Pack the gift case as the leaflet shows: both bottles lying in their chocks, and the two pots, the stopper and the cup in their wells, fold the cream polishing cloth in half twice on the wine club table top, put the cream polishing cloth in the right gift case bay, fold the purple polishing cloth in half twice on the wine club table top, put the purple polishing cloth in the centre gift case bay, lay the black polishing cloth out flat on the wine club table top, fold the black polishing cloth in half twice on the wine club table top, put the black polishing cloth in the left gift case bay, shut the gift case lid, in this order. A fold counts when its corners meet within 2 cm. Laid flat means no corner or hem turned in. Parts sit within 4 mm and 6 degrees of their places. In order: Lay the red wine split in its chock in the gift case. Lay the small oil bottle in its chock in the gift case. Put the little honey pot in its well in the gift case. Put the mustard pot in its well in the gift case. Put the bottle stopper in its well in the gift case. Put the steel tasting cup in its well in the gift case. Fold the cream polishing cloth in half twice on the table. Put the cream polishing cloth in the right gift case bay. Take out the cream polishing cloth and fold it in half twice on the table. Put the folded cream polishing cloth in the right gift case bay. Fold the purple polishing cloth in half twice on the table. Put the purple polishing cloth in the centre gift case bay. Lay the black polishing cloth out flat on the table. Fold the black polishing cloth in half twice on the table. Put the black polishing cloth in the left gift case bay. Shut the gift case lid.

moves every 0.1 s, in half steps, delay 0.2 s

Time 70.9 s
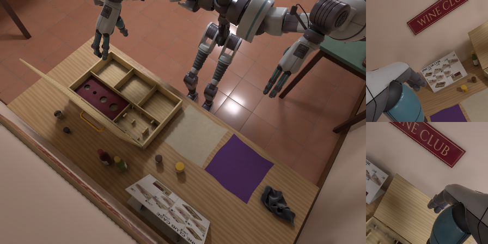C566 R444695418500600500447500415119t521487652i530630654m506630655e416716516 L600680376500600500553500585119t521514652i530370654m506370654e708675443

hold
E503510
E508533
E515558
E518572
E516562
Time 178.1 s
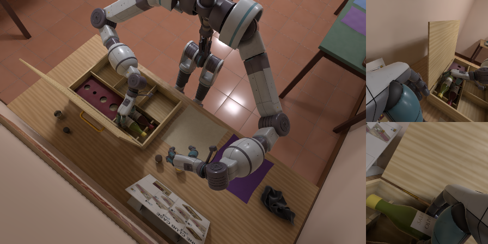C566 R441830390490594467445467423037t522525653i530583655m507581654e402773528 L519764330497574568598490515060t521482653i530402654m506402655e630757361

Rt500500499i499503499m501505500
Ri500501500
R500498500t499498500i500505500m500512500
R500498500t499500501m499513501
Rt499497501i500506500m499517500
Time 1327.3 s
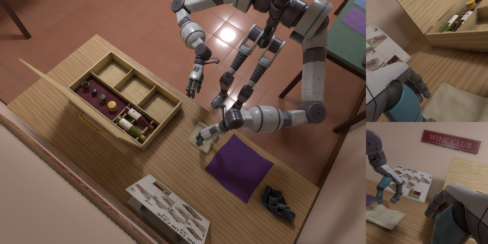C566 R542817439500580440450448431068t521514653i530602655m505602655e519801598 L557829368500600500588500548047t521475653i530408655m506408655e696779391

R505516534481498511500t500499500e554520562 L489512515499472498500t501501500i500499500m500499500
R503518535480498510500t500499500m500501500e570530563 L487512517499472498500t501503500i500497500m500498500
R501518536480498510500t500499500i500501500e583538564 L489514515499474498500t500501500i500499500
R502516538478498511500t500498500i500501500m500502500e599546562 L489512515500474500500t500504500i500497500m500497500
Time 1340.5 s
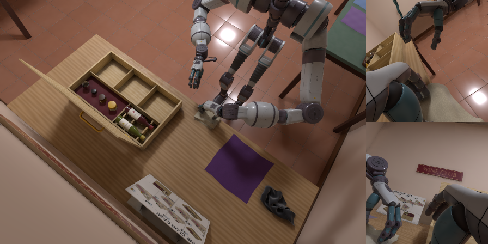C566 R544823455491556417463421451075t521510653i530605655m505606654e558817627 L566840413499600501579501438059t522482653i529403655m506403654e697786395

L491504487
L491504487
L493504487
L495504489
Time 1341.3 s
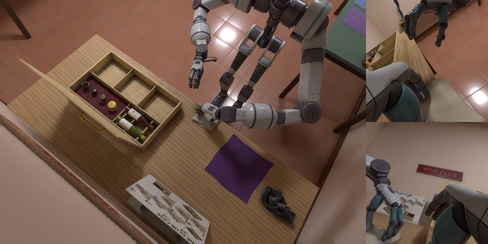C566 R544823455491556417463421451075t521510653i530605655m505606654e558817627 L563840409499600501579501438058t522481653i530403655m506402654e693786394

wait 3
L503504500t499501500m500500501
L504504502
L505504504i501501500
L506504505t500501500i501500500m501501500
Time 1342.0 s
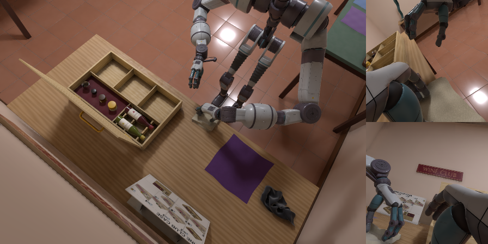C566 R544823455491556417463421451075t521510653i530605655m505606654e558817627 L563840409499600501579501438058t521481653i529403655m505402654e693786394

Lt501501500
L504504505
hold
Lt502500500
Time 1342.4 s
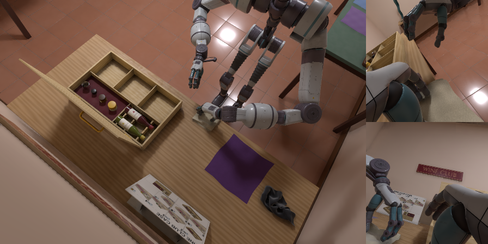C566 R544823454491556417463421451075t521510653i530605655m505606654e558817627 L564840410499600501579501438058t520481653i530403655m506403655e694786395

L502504499m501499500
Lt503500500i499500500
Lt503500501
Lm500499500
hold
L503502500t502500500
R502502499 L503496500m499500500
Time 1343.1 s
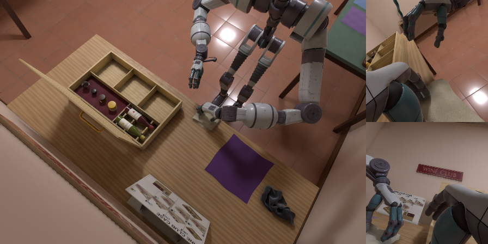C566 R544823455491556417463421451075t521510653i530605655m505606654e558817627 L564840411499600501579501438059t521482654i529403655m507403654e694786395

R502502496 L502488499m499499500
R504504495498500501500 L502478496m499500500
R505504496 L502472496t499501500i501499500m500499500
R506506498 L503472498
R506504498 L504474499501498502500
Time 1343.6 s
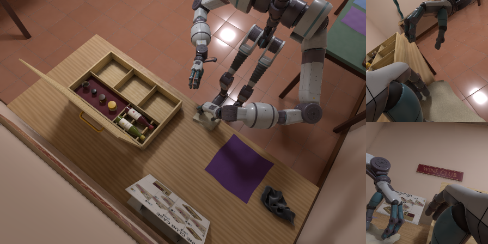C566 R544823454491555417463421451075t521510653i530605655m505606654e559818626 L564837410499600501579501438059t523482653i529403655m506402654e695785394

R506504498498500501500 L510478500504492502500i500499500
R506504498 L514482499505486504500t499501500m500499500
R508506497498500501500 L522484499507480507500
R508506497 L524486500510478510500t500501500i500499500m500499500
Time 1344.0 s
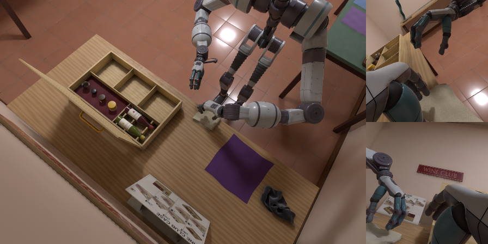C566 R545824453491555417464420452075t521510653i530605655m505606654e562820625 L565832410498600502580503440060t522482653i530402655m506401654e697783393

R508506497498500501500 L526486501510476510500t500501500
R506506498498500501500 L526486501510476510500t500502500i500498500m500499500
R506506498498500501500 L527486500510476510500i500499500
R506506498498500501500 L526490501510476510500i500499500m500499500
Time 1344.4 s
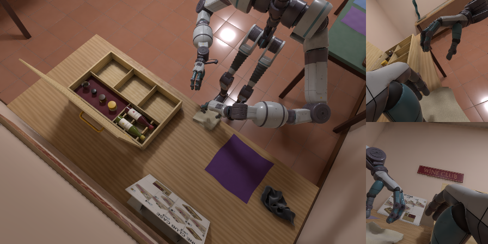C566 R547825453490554416464420452075t521510653i530605655m505606654e566822625 L570829410492599507588511453062t521483653i530401655m506401654e707784395

R508506497498500501500 L524488500510476510500i500499500m500499500e557496511
R508508497498500501500 L524490500510476510500t500501500m500499500
R505506496 L524488500510476510500m500499500
R505506496498500501500 L525492504510476510500t500502500i500499500m500499500
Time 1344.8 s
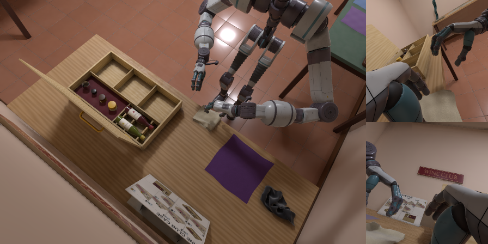C566 R548826452490553416465419453075t521510653i530605655m505606654e571825624 L574826411483598511593519470065t521484654i530400654m506400654e719785397

R506504498497500502500 L524490502510476510500t500501500m500499500
R509508499 L525494504510478510500t500501500i500498500m500499500
R511508495 L524498502507478513500m500499500
R511510492498500501500 L521504505503480515500t500501500m500499500
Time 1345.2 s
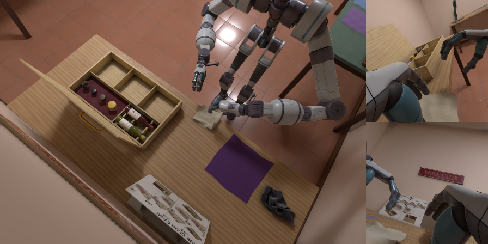C566 R549828452490551415466418454075t521510653i530605655m505606654e577828623 L579823411474596514595527488067t521486654i530399654m506399654e731784400

R513510493 L519508509501482519500m500499500
R515512494498500501500 L517510510501482519500t500501500i500499500m500499500
R514510492 L517512510501482519500t500501500
R513510491497500502500 L515512511500482520500t500501500m500499500
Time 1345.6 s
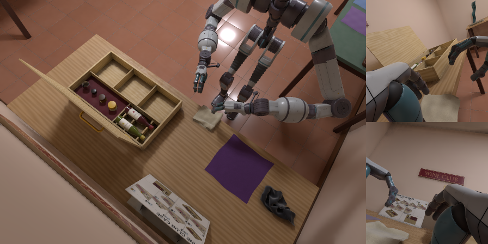C566 R551829451489550414467417455075t521510653i530605655m505606654e585831621 L583823412463592513593537503069t521486654i530397654m506398654e741786406

R511508492 L515512511500482520500
R514510492 L515514514500482520500t500501500i500499500m500499500
R515510489498502501500 L515514511500482520500
R515512489 L514516512500482520500t500501500m500499500
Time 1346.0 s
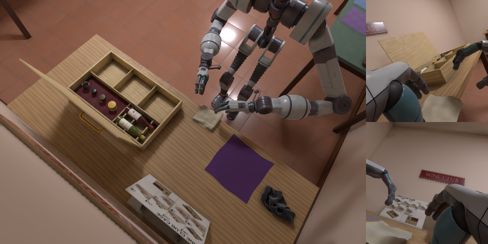C566 R554831449489549413468416457075t521510653i530605655m505606654e596835617 L586825414449586508586549515070t521487654i530397654m506397654e750793415

R516512491498500501500 L514514512500482520500t500501500
R514510492e568514471 L515514511500480520500t500502500i500499500m500499500
R514510492497500502500e576512465 L514514512500480520500
R513510491e551508475 L513514511500484517500
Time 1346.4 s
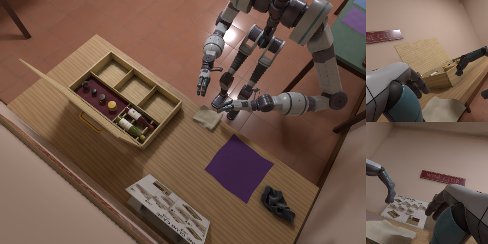C566 R557833447488548413468415458075t521510653i530605655m505606654e606838612 L588827416437578501575561525072t521488654i530396654m506396654e755806432

Re505500496 L507508507500490510500
Re475498510
Re466496515
Re474496511
